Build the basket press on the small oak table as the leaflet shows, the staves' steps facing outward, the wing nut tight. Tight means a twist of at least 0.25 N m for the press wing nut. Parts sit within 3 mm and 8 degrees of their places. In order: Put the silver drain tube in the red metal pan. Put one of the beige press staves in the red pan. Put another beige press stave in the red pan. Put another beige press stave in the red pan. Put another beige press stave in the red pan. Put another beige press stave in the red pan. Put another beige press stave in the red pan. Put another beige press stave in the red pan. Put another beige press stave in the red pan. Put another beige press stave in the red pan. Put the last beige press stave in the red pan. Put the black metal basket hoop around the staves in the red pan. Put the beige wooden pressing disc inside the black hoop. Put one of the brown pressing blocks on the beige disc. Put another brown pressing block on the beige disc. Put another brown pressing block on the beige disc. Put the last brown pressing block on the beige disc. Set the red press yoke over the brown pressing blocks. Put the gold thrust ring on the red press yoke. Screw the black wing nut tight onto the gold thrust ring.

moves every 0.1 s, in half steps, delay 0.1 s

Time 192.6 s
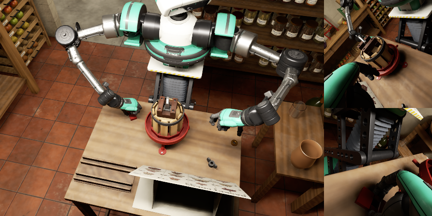C554 R460783453501600501592499538029t515524624i524568625m506568625r490540561l479540555e392698498 L562717388500600500585500447090t515506624i524400625m506401625r490460566l478461560e627683440

Rr500500497l500500498
R500498500500502500500
R500490500r500501498l500500498
R500478498500500500500
R507452495500494500500
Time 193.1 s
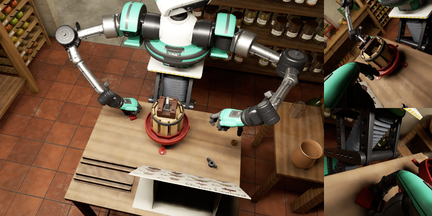C554 R460783453501600501593499537029t515524624i524567625m506568625r491540558l479540553e392698498 L562717388500600500585500447090t515506624i524400625m506401625r490460566l478461560e627683440

R514426488500488500500t501520495r499501499l500501499
R528398481500480500500e503474470
R540382471500474500500e510468447
R547376466502468500500r500501499l500501499e517466428
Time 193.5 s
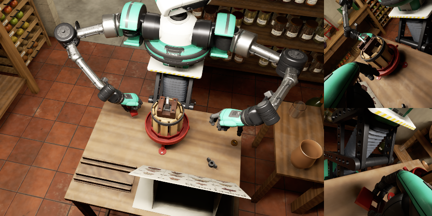C554 R463768450501600501589499545029t515524624i524567625m507568625r490541557l479541552e392694496 L562717389500600500585500447090t515506624i524400625m506401625r490460566l478461560e627683440

R550378462502464500500e525464417
R552380463502460500500e537462407
R554380461500460500500e548460405
R558382460500460500500e555456408
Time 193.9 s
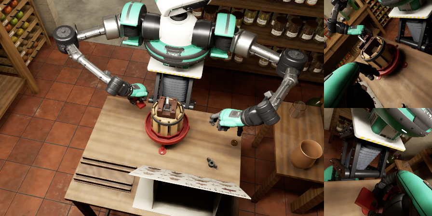C554 R473743443501600502575498566029t515524624i524567625m507568625r490542556l478542551e397687480 L562717388500600500585500447090t515506624i524400625m506401625r490460566l478461560e627683440

R560384460500458500500e570454407
R565388457500456500500e581448411
R571398454500456500500
R585424448500456500500
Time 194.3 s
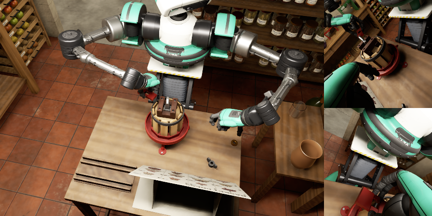C554 R486719434500600502552498585029t515524624i524567625m507568625r490542556l478542551e411677461 L562717388500600500585500447090t515505624i524400625m506401625r490460566l478461560e627683440

R593458446500458500500e624478423
R579492455500468500500e601492445
R552512471498480502500e569498468
R523512488498490500500
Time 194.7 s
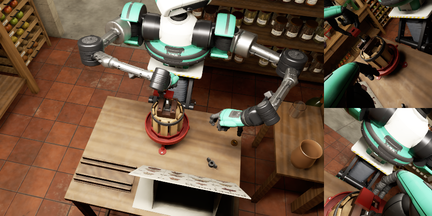C554 R504708424500600503525497597029t515524624i524567625m507568625r490542556l478542551e435672446 L562718388500600500585500447090t515506624i524400625m506401625r490460566l478461560e627684440

R504506499
hold
hold
Rt503521495r500501500
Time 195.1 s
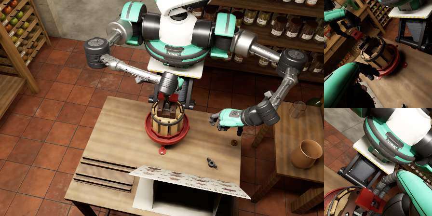C554 R507710423500600502521498598029t515524624i524567625m507568625r490542556l478542551e439672444 L562717389500600500585500447090t515506624i524400625m506401625r490460566l478461560e627683440

hold
R500498498
hold
hold
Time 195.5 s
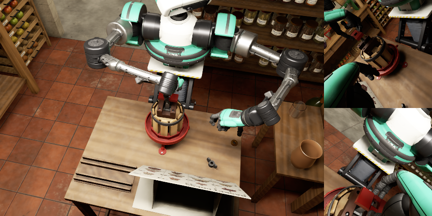C554 R507710422500600502521498598029t515524624i524567625m507568625r490543556l478542551e439672444 L562717388500600500585500447090t515506624i524400625m506401625r490460566l478461560e627683440

hold
hold
R500500502498500500500
R499500506496502497500
R499502508497502495500
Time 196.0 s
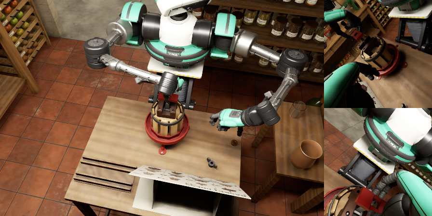C554 R507711422500600501521499598029t515524624i524567625m507568625r490543556l478542551e439672444 L562717388500600500585500447090t515506624i524400625m506401625r490460566l478461560e627683440

R499504506
R497508504
R500510502
R500510500
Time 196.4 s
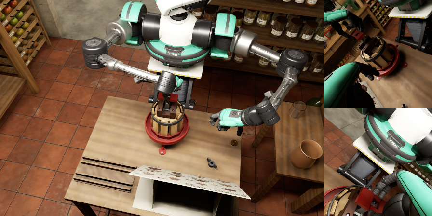C554 R506712423502600500522499598029t515524624i524567625m507568625r490543556l478542551e437673445 L562717388500600500585500447090t515506624i524400625m506401625r490460566l478461560e627683440

R500510500
R500510502
R500510502
R500510500
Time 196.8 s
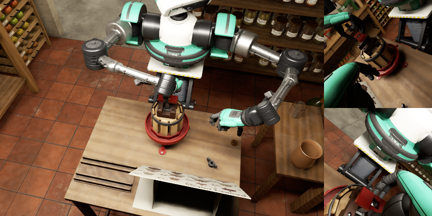C554 R506715423502600500522499598029t515524624i524567625m507568625r490543556l478542551e436675445 L562717388500600500585500447090t515506624i524400625m506401625r490460566l478461560e627683440

R500510500
R500510500
R500510502
R500510502
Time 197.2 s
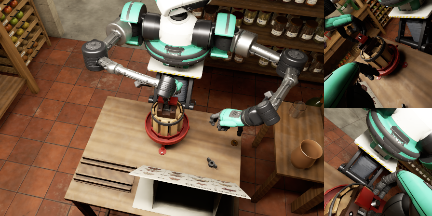C554 R506717423502600500522499598029t515524624i524567625m507568625r490543556l478542551e436676444 L562717388500600500585500447090t515506624i524400625m506401625r490460566l478461560e627683440

R500510500
R500510500
R500510500
R500510502e498496502
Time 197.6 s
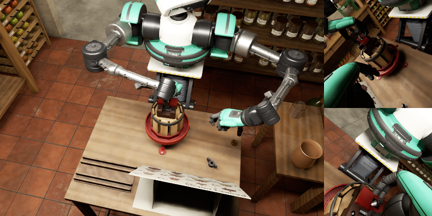C554 R506720423502600500522499598029t515524624i524567625m507568625r490543556l478542551e436677444 L562717388500600500585500447090t515506624i524400625m506401625r490460566l478461560e627683440

R500510502
R500510502
R500510500
R500510500
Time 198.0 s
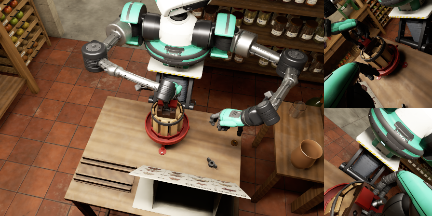C554 R506722423502600500522499598029t515524624i524567625m507567625r490543556l478542551e436677444 L562717388500600500585500447090t515506624i524400625m506401625r490460566l478461560e627683440

R500508500
R500510500
R500498500
hold
hold
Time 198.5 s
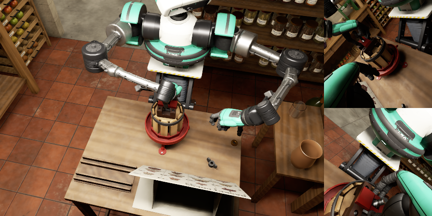C554 R506723423502600500522499598029t515524624i524567625m507567625r490543556l478542551e435678444 L562717389500600500585500447090t515506624i524400625m506401625r490460566l478461560e627683440

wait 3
Li499500500
Lt500501500i498499500m500511500
Lt500504499i495496499m499532489
Lt500506499i493495499m499550468
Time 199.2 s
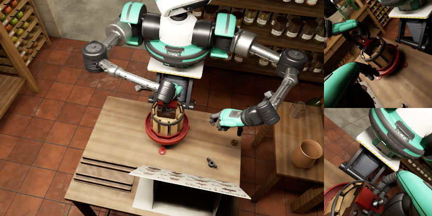C554 R506723423502600500522499598029t515524624i524567625m507567625r490543556l478542551e435678444 L562717388500600500585500447090t515506624i523400625m506403625r490460566l478461560e627683440

Li494496499m501542454
Lt500503499i496498499m501523461
Lm501506481
Lm500501494
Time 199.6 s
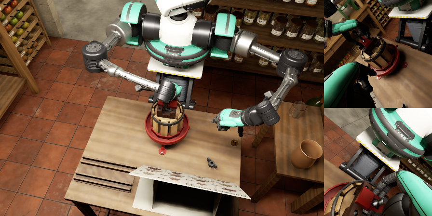C554 R506723423502600500522499598029t515524624i524567625m507567625r490543556l478542551e435678444 L562717388500600500585500447072t515511623i516395624m506455581r490460566l478461560e627683440

Lm500500498
Rt501521494i499490498m499490497
hold
Rt500512497i500495498m499495498 L504504503500496500500t500489502i500505501
Rt500501500i500499500m500499500 L509518508502486498500t500485501i500511500
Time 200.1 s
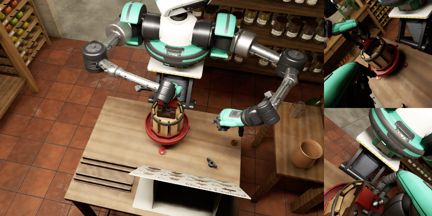C554 R506723423502600500522499598029t515524624i524567626m506567625r490543556l478542551e435678444 L562717388500600500585500447070t515512623i515398625m506456574r490460566l478461560e627683440

Rt500499500i500501500m501501500 L521542516507472497500t500484498i500510500
Rt500498500i500501500m501501500 L534572526509458497500t500488492
R500490500t500498500i500502500m500502500 L543592532511448498500t500488484i500507490
R500476500t500498500i500503500m500503500 L548600535511444498500t500490485i500511483
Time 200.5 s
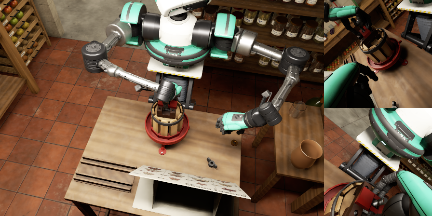C554 R506723423502600500522499598033t515521624i524569626m507569625r490543556l478542551e436678444 L567728392501600505595500468044t516492619i515410625m506456574r490460566l478461560e632686446

R486466501498508500500t500494500i499508500m500507500r500498502l500499501 L548602535513442498500t500495491i501511483
R454472506500524500500t500495500r500499504l501498505 L548604535512440500500t500498498i500502498
R418482505500540500500t500497500m500505500r500497505l500499504e414494549 L546604535512440500500t500494498i500501503m500500498r500500499l501500499
R392490499502552500500i500501500r500499506l500499503e398496569 L546606537512440502500t499500500i500500499m500501500r500500501l501500500
